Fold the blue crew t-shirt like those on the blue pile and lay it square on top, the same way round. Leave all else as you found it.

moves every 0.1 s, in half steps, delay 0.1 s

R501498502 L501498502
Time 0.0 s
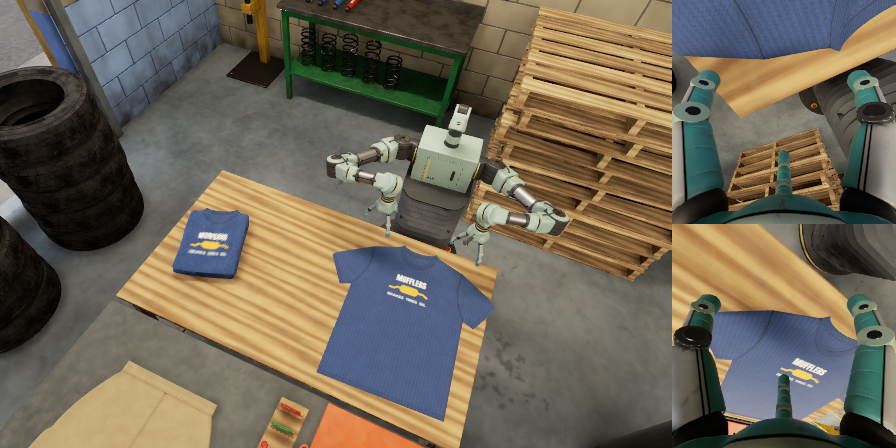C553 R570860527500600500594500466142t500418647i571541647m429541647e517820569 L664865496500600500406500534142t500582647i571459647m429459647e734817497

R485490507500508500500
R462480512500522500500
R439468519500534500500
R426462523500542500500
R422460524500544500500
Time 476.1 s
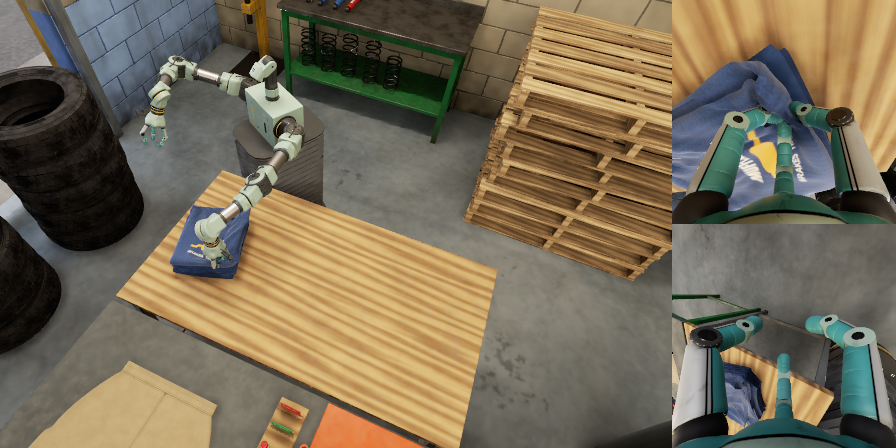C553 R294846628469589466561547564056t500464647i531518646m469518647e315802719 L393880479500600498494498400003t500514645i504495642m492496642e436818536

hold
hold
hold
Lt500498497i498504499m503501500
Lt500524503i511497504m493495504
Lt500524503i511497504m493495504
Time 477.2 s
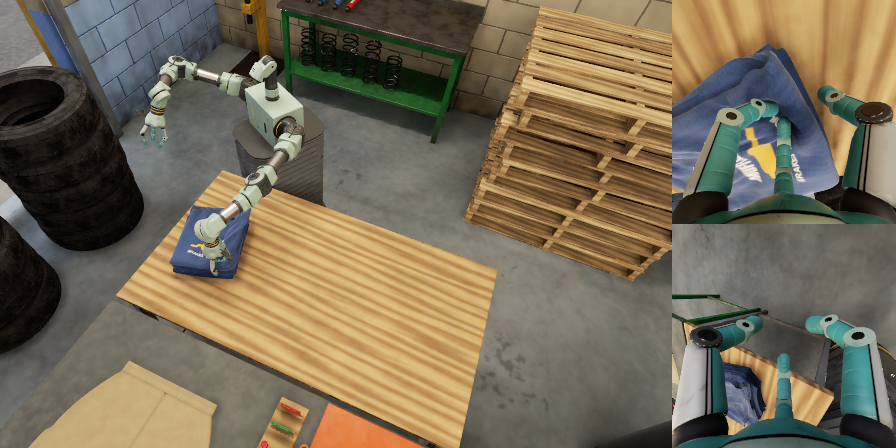C553 R294846628469589466561547564056t500464647i531518646m469518647e315802719 L392880479500600498494498400041t500555647i514492646m487492646e436818537

hold
hold
hold
L504498507
hold
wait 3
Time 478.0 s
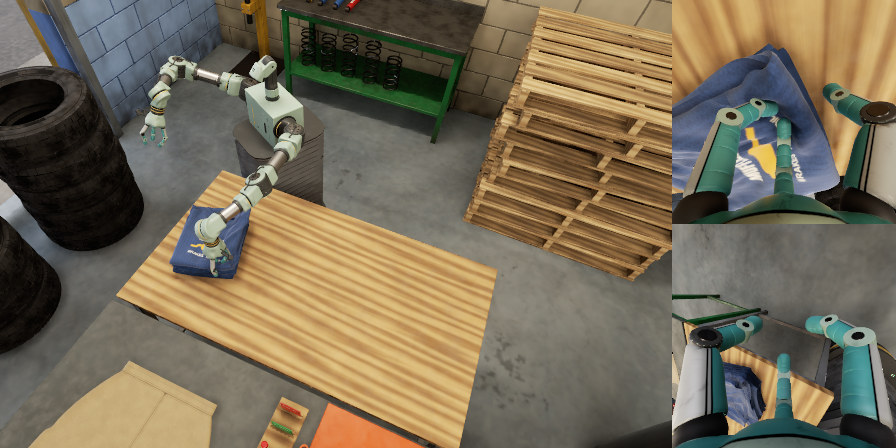C553 R294846628469589466561547564056t500464647i531518646m469518647e315802719 L392880479500600498494498400042t500556647i514492646m487492646e437817536

hold
L502484508
L502470508
L503458510497500499500
L505452509
L503450510
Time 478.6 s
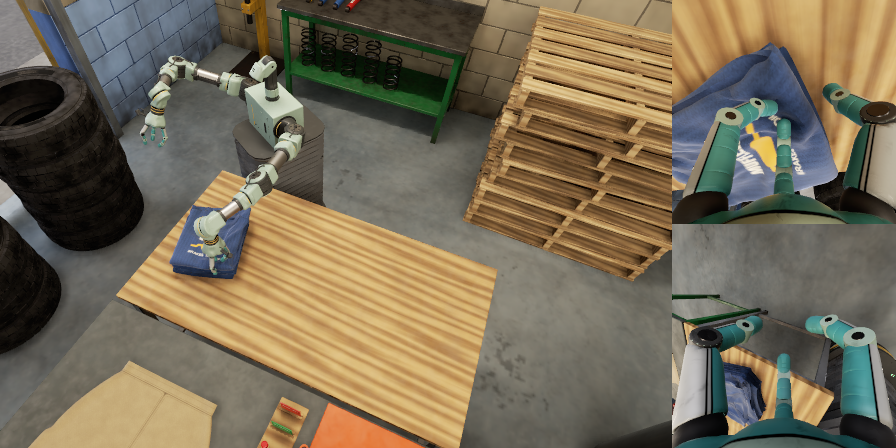C553 R294846628469589466561546564056t500464647i531518646m469518647e315802719 L392876480500600497494497400044t500556647i515491646m485492647e438814536

L504450511497500499500
L506452525494500500500
L511454543492500500500
L515454556490500501500
L518454564488500502500
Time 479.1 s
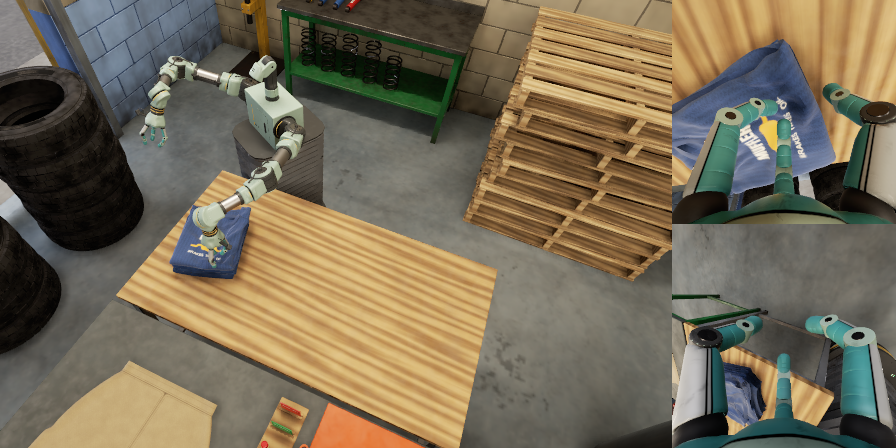C553 R294846628469589466561546564056t500464647i531518646m469518647e315802719 L393867484500600493494493400044t500556647i515491646m485491647e447806535

L516454566488500502500
L516454564488500502500
L514456565488500502500
L514458565488500502500
L513468567490500501500
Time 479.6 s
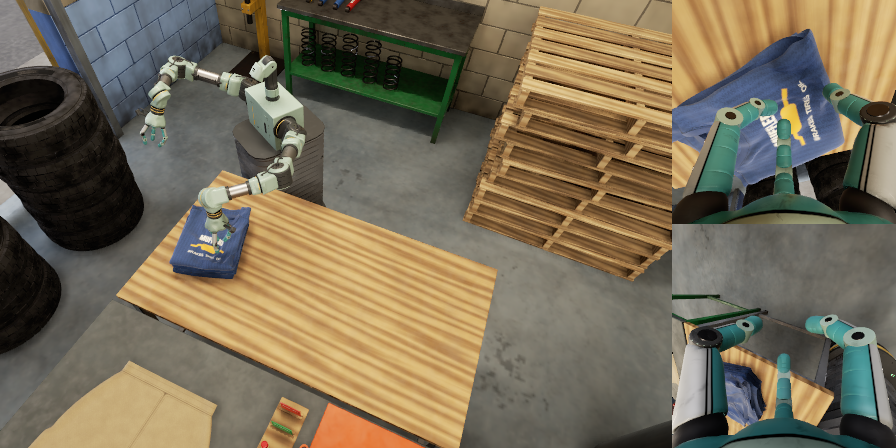C553 R294846628469589466561546564056t500464647i531518646m469518647e315802719 L396858498499599483494483402044t500556647i515491646m485491647e461799535

L511480570490500501500
L510490572492500500500
L510494572492500500500
L510496572492500500500
L510496574492500500500
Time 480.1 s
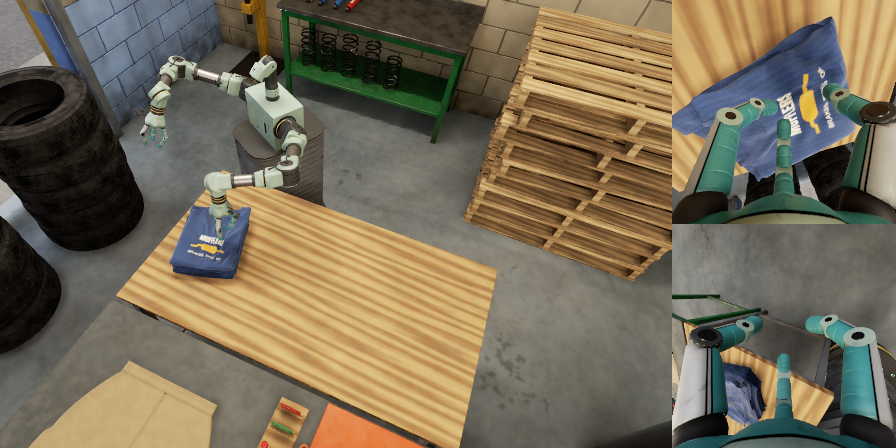C553 R294846628469589466561546564056t500464647i531518646m469518647e315802719 L398856510499597478494478403044t500556647i515491646m485491647e468797535

L510498574492500500500
L512498572492500500500
L508496554494500500500
hold
hold
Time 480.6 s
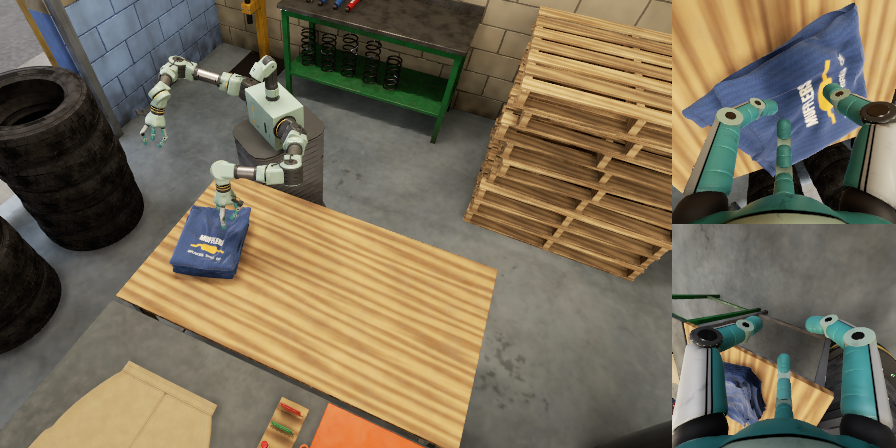C553 R294846628469589466561547564056t500464647i531518646m469518647e315802719 L399856521499596473494472404044t500556647i515491646m485491647e471796536

hold
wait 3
L500498500
L499498498
hold
L500496500
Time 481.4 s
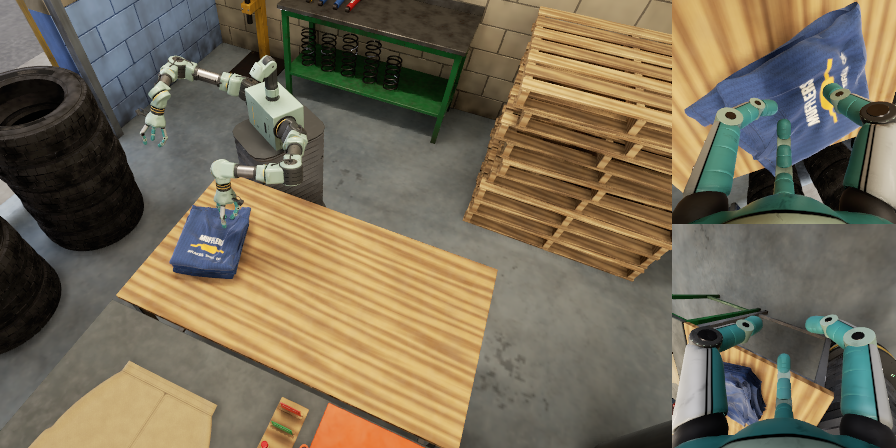C553 R294846628469589466561547564056t500464647i531518646m469518647e315802719 L399856521499596473494473404044t500556647i515491646m485491647e471796536

hold
hold
L506520513498500501500
L511544522496500501500
L516566531494500502500
L517572535
